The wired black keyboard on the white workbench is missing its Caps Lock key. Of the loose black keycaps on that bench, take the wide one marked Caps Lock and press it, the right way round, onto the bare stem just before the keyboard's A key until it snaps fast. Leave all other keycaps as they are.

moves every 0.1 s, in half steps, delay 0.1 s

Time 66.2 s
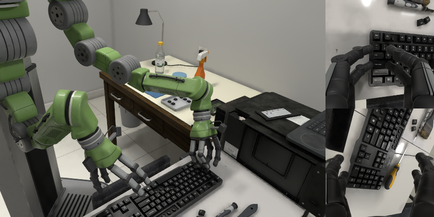C530 R478625367543590494581459459126t518426647i518574647m482574647r482426647e402615408 L544642409516587454423481439022t518519646i518481646m482480647r482520647e466585476

L496506502m500507498
hold
L499500502r500493498
hold
hold
hold
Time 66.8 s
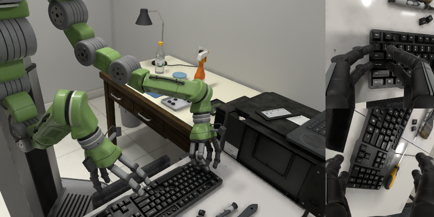C530 R478625367543590494581459459126t518426647i518574647m482574647r482426647e402615408 L544644409516587454423481439022t518519646i518481646m482480647r482520647e466586475

Lt500506500i500494500m500501498r500499499
Lm500500498r500500499
Lt500505500m500499498r500501499
Lm500499499r500502499
Lm500499499r500502499
Lm500498500r500503500
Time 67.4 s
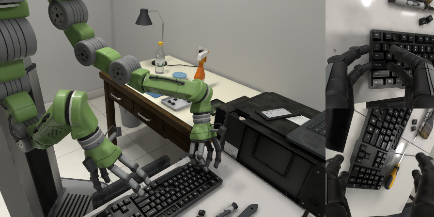C530 R478625367543590494581459459126t518426647i518574647m482574647r482426647e402615408 L544644409516587454423481439034t518525646i518475646m482478645r482522646e466586475

Lm500497501r500503501
Lm500497502
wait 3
L498492503502500497500
L499486504505500494500
L503482505509500489500
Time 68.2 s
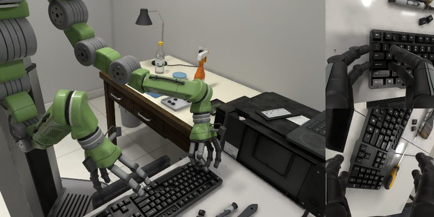C530 R478625367543590494581459459126t518426647i518574647m482574647r482426647e402615408 L544643409516587454423482438034t518525646i518475646m482475647r482525646e466586475

L507482508511500486500
L511486512512500484500
L514492514512500484500
L513500513509500489500
L507508511
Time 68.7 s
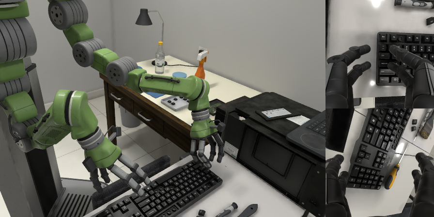C530 R478625367543590494581459459126t518426647i518574647m482574647r482426647e402615408 L547640411527589462422497438034t518525646i518475646m482475647r482525646e464587474

L502512507
L500512503
L499510502
L497508500
L497508500
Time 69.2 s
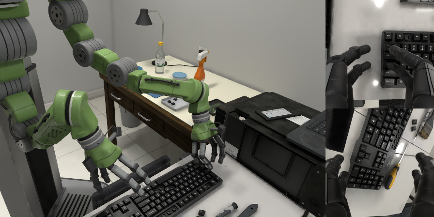C530 R478625367543590494581459459126t518426647i518574647m482574647r482426647e402615408 L548643412528589464422500438034t518525646i518475646m482475647r482525646e464587474

L499510502
L498514503
L498516503r500502501
L498516503
Lr500502502
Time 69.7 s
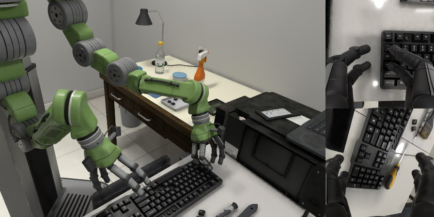C530 R478625367543590494581459459126t518426647i518574647m482574647r482426647e402615408 L548644412528589463422499438034t518525646i518475646m482475647r482524645e464587474

Lr500502502
Lr500503503
L498512503
L498500503
L496486505
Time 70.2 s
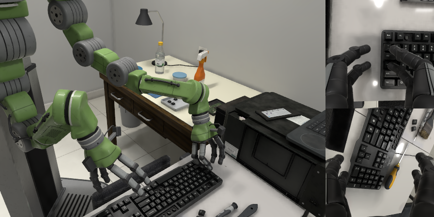C530 R478625367543590494581459459126t518426647i518574647m482574647r482426647e402615408 L548644412528589463422499438034t518525646i518475646m482475647r482524646e464587474

L490454510
L483422518r500502501
L475410528r500500499
L471414536r500499499
L473430534500502500500
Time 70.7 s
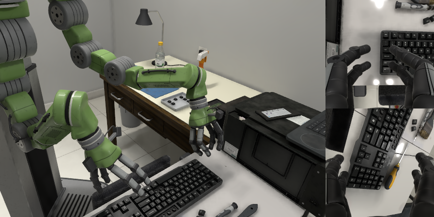C530 R478625367543590494581459459126t518426647i518574647m482574647r482426647e402615408 L544629416529589464422500437034t518525646i518475646m482475647r482526648e461587477

L478446531r500499499
L483466522
L489476514
L494488508
hold
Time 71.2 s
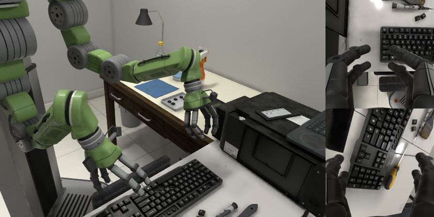C530 R478625367543590494581459459126t518426647i518574647m482574647r482426647e402615408 L540618422529588463421500438034t518525646i518475646m482475647r482525647e457586480

hold
hold
hold
hold
hold
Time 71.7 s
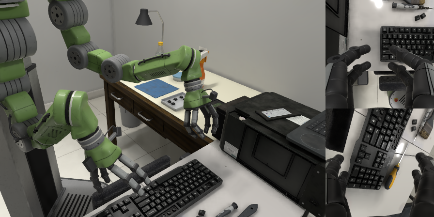C530 R478625367543590494581459459126t518426647i518574647m482574647r482426647e402615408 L540618422528589464421500438034t518525646i518475646m482475647r482525646e458586480

hold
hold
hold
hold
hold
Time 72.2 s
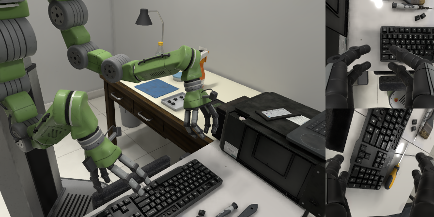C530 R478625367543590494581459459126t518426647i518574647m482574647r482426647e402615408 L540618422528589464421500438034t518525646i518475646m482475647r482525646e458586480

done
